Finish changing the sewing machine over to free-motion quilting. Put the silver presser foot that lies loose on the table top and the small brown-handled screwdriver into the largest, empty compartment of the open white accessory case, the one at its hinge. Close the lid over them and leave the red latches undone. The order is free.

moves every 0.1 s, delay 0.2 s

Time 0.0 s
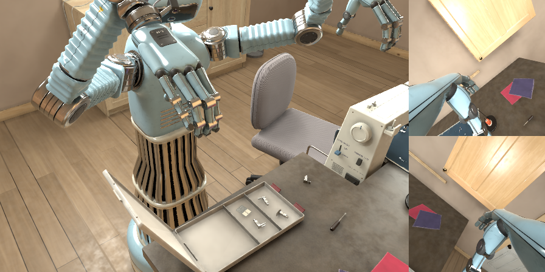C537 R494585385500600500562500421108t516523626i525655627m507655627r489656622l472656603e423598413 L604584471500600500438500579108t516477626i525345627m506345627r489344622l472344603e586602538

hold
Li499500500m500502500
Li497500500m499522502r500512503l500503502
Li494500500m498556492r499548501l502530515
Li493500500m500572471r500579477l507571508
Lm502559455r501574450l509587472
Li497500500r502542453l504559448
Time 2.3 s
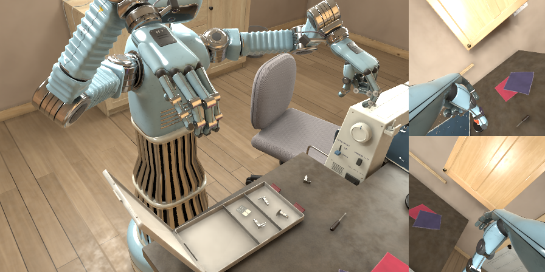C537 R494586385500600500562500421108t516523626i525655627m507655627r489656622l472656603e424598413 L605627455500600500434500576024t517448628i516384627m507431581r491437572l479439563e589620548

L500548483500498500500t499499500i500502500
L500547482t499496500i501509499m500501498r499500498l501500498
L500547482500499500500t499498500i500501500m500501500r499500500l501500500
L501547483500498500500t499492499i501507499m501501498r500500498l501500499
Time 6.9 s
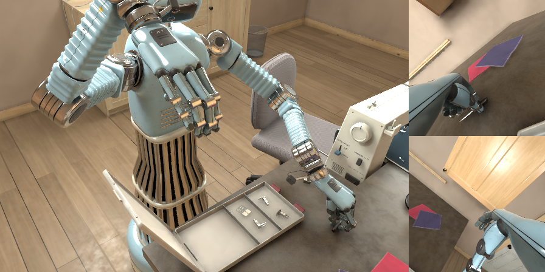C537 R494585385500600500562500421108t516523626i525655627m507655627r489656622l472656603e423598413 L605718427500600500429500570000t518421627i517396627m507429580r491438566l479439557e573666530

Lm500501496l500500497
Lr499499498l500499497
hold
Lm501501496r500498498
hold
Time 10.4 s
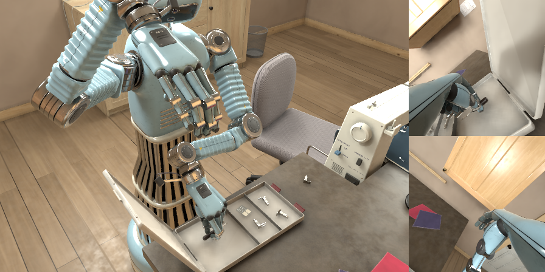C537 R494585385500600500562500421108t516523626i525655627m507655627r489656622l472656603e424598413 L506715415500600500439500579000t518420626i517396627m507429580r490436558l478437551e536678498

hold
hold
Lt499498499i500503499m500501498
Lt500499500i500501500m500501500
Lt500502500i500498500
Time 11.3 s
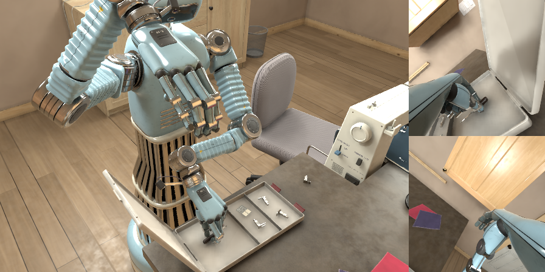C537 R494585385500600500562500421108t516523626i525655627m507655627r489656622l472656603e424598413 L506716415500600500439500579000t519421626i517392627m506430580r490436558l478437551e536678499

Lt498510500m501501501r500500505l502501507
Lt499505501r500500503l502500505
Lt500497499r500500503l501501504
Lt500495497l501500502
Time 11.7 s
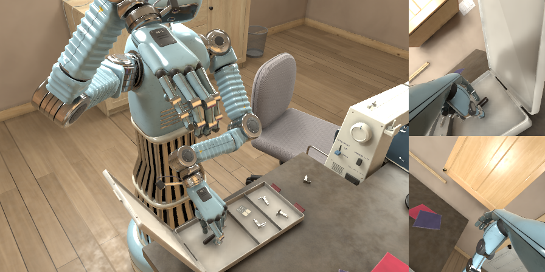C537 R494585385500600500562500421108t516523626i525655627m507655627r489656622l472656603e424598413 L506716415500600500439500579012t516438629i516387627m507431581r490437565l479439559e536678499

Lm500502500r500500503l501500502
L500495501r500500503
L500486501
L503474502500499500500r500500503
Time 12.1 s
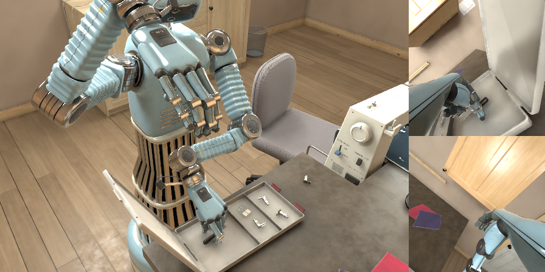C537 R494585385500600500562500421108t516523626i525655627m507655627r489656622l472656603e424598413 L506716415500600500439500579011t517436627i516387627m507429581r491437568l479439562e536678499

L508463505500497499500r500499502
L517463512500495499500
L529473522500494500500e521495508
L539485528501493500500e528498517
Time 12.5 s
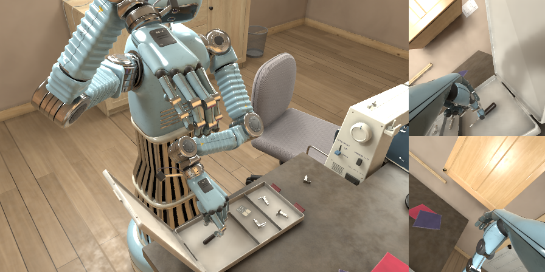C537 R494585385500600500562500421108t516523626i525655627m507655627r489656622l472656603e424598413 L508704416500600499436500577010t517435627i516387627m507430581r491437571l479439563e539675497

L543493530501492500500e527502523
L542498531501491500500e525504527
L542500532500492500500e525503530
L543500532501492499500e525502533
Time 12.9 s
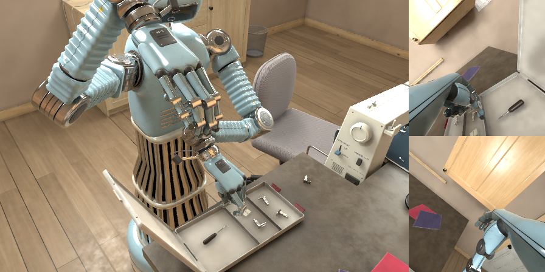C537 R494585385500600500562500421108t516523626i525655627m507655627r489656622l472656603e424598413 L525697428499600499428500570010t517434627i516387627m507430581r491437572l480439563e551676507

L543500532501492499500e523500534
L543499531501492500500e522498535
L542500531501492500500e521497537
L542500532500493499500e520495538
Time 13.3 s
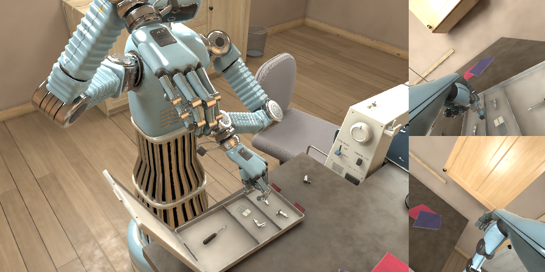C537 R494585385500600500562500421108t516523626i525655627m507655627r489656622l472656603e423598413 L544697442500600499421500561010t517434627i516387627m507430581r491437572l480439563e562676522

L542499531500493499500e518493539
L542499531501492500500e515491539
L542499531500492500500e514489539
L542500531500493499500e512488540
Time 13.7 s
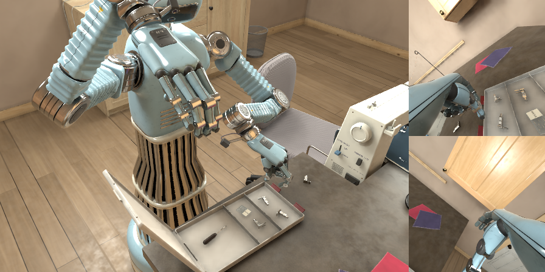C537 R494585385500600500562500421108t516523626i525655627m507655627r489656622l472656603e423598413 L562697456500600500415500552010t517434627i516387627m507430581r491437572l480439563e569673540

L542499531501493499500e510486539
L541498531500492500500e508484537
L540499530500493500500e506483536
L534500525500494499500e503485529
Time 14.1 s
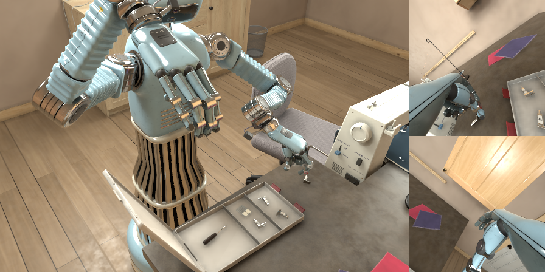C537 R494585385500600500562500421108t516523626i525655627m507655627r489656622l472656603e424598413 L581697470500600500409500542010t517434627i516387627m507430581r491437572l480439563e574666558

L525499518500495499500
L514499511
L506500505
L501500501
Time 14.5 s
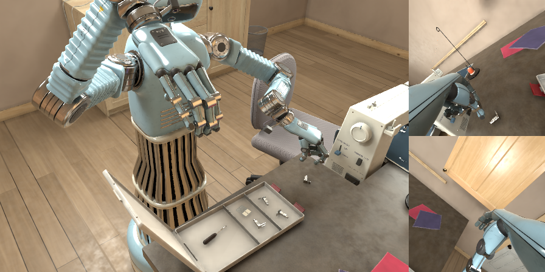C537 R494585385500600500562500421108t516523626i525655627m507655627r489656622l472656603e424598413 L594696480500600500406500535010t517434627i516387627m507430581r491437572l480439563e575661568

hold
hold
hold
L500509500
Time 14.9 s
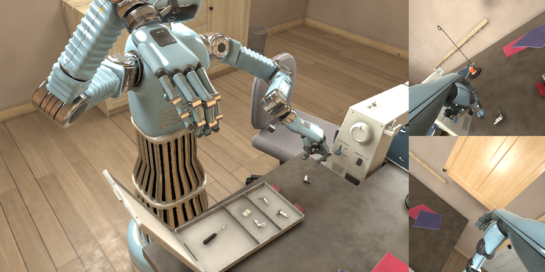C537 R494585385500600500562500421108t516523626i525655627m507655627r489656622l472656603e423598413 L595696481500600500406500535010t517434627i516387627m507430581r491437572l480439563e575661568

L500521499
L499533497
L498539497
L499534499e491512500
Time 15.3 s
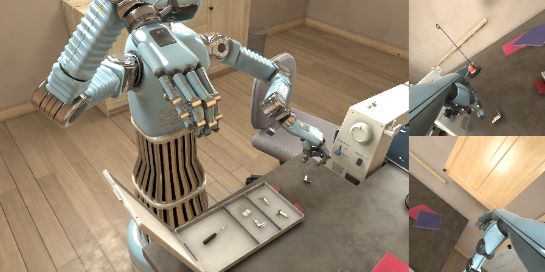C537 R494585385500600500562500421108t516523626i525655627m507655627r489656622l472656603e424598413 L595703480500600500406500535010t517434627i516387627m507430581r491437572l480439563e572665568

L499525500e494507501
L499517500e496505500
L500511501
hold
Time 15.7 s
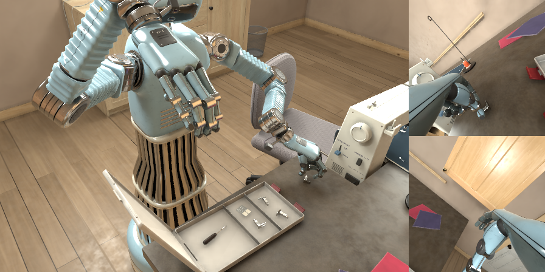C537 R494585385500600500562500421108t516523626i525655627m507655627r489656622l472656603e424598413 L594716479500600500406500534010t517434627i516387627m507430581r491437572l480439563e569669568

hold
L499501500t499497501i500505500
Lt499495500
Lt499495501
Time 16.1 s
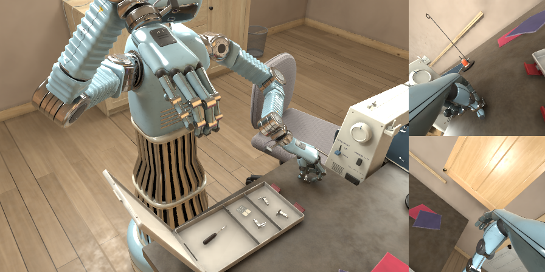C537 R494585385500600500562500421108t516523626i525655627m507655627r489656622l472656603e424598413 L595718479500600500406500535009t517434627i516388627m507430581r491437572l480439563e569669569

Lt499494499i501505501
hold
Li500505501
Li500505500
hold
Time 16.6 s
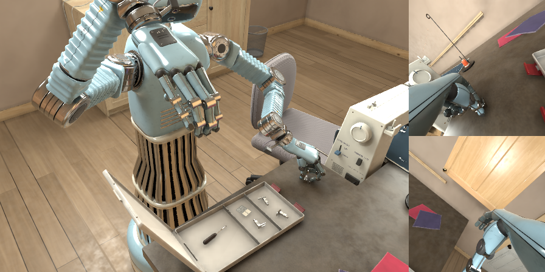C537 R494585385500600500562500421108t516523626i525655627m507655627r489656622l472656603e424598413 L595718479500600500406501534000t518428627i517393627m507430582r491437572l480439563e569669569

Li500505500
Lt498503501i500505500
hold
Li501505500
Li501505500
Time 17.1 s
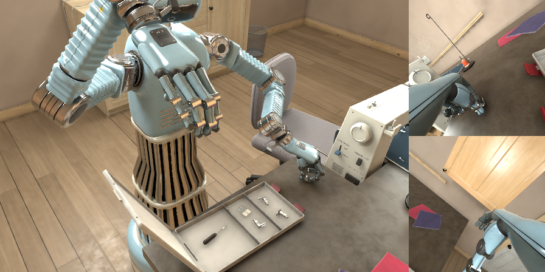C537 R494585385500600500562500421108t516523626i525655627m507655627r489656622l472656603e424598413 L595718479500600500406501534000t518428627i517397627m507432582r491437572l480439563e569669569

Li501505500
Li500505500
Li500505500
Li501505500
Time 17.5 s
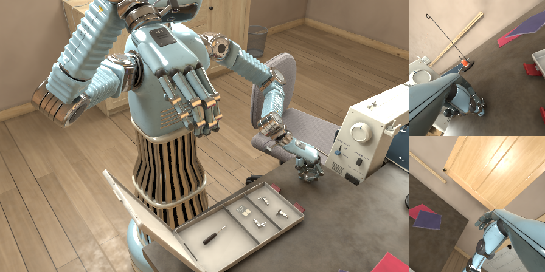C537 R494585385500600500562500421108t516523626i525655627m507655627r489656622l472656603e424598413 L594718479500600500406500535000t517429627i518402628m507431581r491437572l480439563e569669569

Lt499493498i500502499m500500499r499500499l500500499
Lt499492498i500503499m500501496r499501496l501500496
Lt499492498
Lm500501496r500500496l501500496
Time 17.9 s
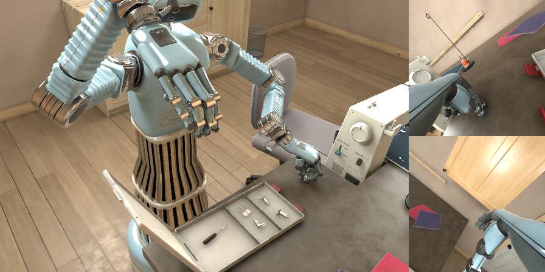C537 R494585385500600500562500421108t516523626i525655627m507655627r489656622l472656603e424598413 L594718479500600500406500535000t517426627i518404627m507431581r490437570l479439562e569669569

Li500504499m500501496r500500496l501500497
L501500501i501504499m500501496r500500496l501500497
L501499501i501505499m500501496r500500496l501500497
L501494500m500501496r500500496l500500497
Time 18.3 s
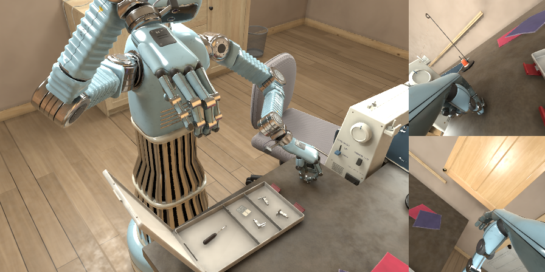C537 R494585385500600500562500421108t516523626i525655627m507655627r489656622l472656603e424598413 L594718480500600500406500535000t517425627i518404627m507430579r491438565l479439557e569669569

L500487499m500501496l500500497
L498475498500501500500
L494467495500502500500m500501496r499499498l500499498
L485467485500503500500
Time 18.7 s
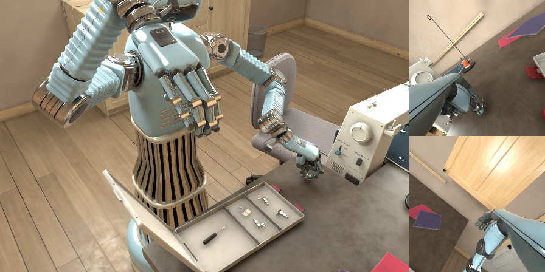C537 R494585385500600500562500421108t516523626i525655627m507655627r489656622l472656603e424598413 L594712479500600500406500535000t517425627i518404627m507429576r491438561l479439554e570668568

L475472475500503500500e506502467
L467483468501503500500m500501496r500498499l501500499
L464493465501503500500
L463498464500503500500
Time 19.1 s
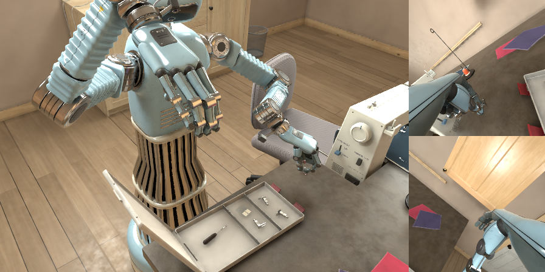C537 R494585385500600500562500421108t516523626i525655627m507655627r489656622l472656603e424598413 L584700469500600500408500539000t516425627i518404627m507430573r490437560l478438552e572669556

L463499464500504500500m500501497r499499499e488512454
L463500464500504501500e487508454
L463500464500503501500e483507455
L462500464500503500500e480505456
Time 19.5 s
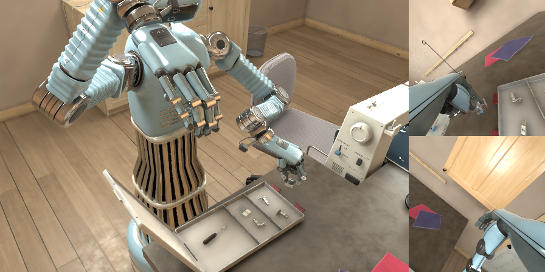C537 R494585385500600500561500421108t516523626i525655627m507655627r489656622l472656603e424598413 L568700453500600500410500544000t516425627i518404627m507430571r490436559l479438552e567674535

L462499464499503500500e479503458
L463499465499503500500t501495499m500501497e477501460
L463499465499503500500e476499462
L463500465499503501500e474497463
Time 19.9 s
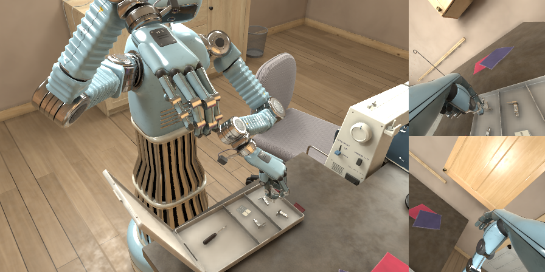C537 R494585385500600500561500421108t516523626i525655627m507655627r489656622l472656603e424598413 L551700437500600500412500547000t516426627i518404627m507430570r490436558l479438552e558676516

L463500465500503501500e472495465
L464503465500504500500e471494469
L465509467499504500500e472495474
L472521473
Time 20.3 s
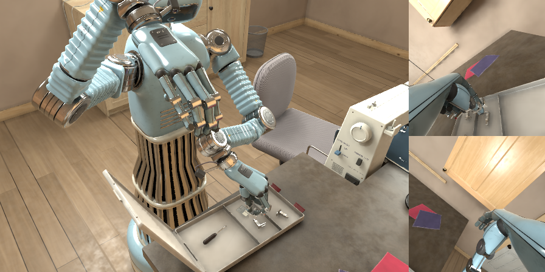C537 R494585385500600500562500421108t516523626i525655627m507655627r489656622l472656603e424598413 L535701421500600501414500551000t517426627i518405627m507429569r490436558l479438552e546674500

L481530482
L491529491
L497523498
L500516500
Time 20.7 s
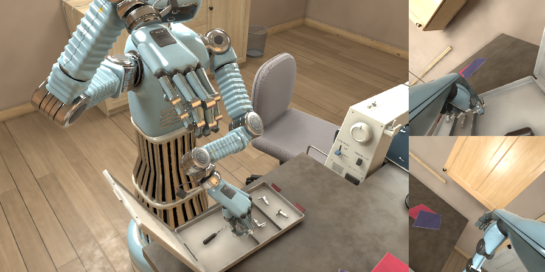C537 R494585385500600500561500421108t516523626i525655627m507655627r489656622l472656603e424598413 L526712412500600501415500553000t517426627i518405627m507429569r490436558l479438552e536675495

L501510501
L501505501
hold
hold
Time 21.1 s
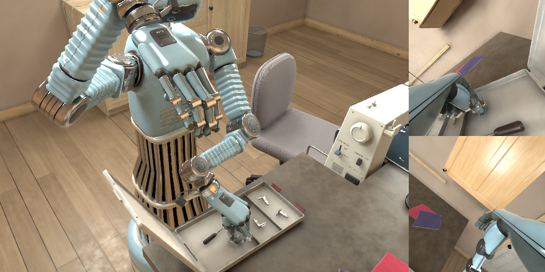C537 R494585385500600500562500421108t516523626i525655627m507655627r489656622l472656603e424598413 L526717412500600500415500553000t517426627i518405627m507429569r490436558l479438552e535676496

R497502501499498500500t500505500i500494500m500494500r500494500l500497503 Lt500496499i500503499
R494504500499495500500t500509502i500488500m500488500r500488500l500491503e483503503 Lt500499500i500501500m500501499
R490507499499491500500t500511501i500488500m500488500r500488500e475504505 Lt500501500i500499500m500500499l500500501
R487509499498489499500t500510500i500488500m500488500r500488500l500488500e471509506 Lt500501499i500497500m500501500l500500501
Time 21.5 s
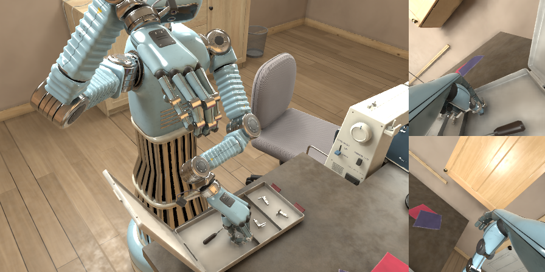C537 R493586385500600499564499424105t516527627i525649628m507649627r489650622l472652606e420599414 L526717412500600500415500553000t517426628i518404627m507429569r490436558l479438552e535676496

R485511498497487499500t500512500i500488500m500488500r500488500l500489499 Lt500503499i499495500m500501500l501500500
R484512498497486499500i500488500m500488500r500488500l500489499 L500498500t500512500i499476499m500502505r500500502l501500502
R483512499497486499500i500488500m500488500r500488500l500489499 L500491500t499523502i498470500m500500505r500501509l502503505
R483513499497485499500t500505498i500495500m500495500r500495500l500495500 L501482502500501500500t499528501i499469500m500501509r500501506l501501504
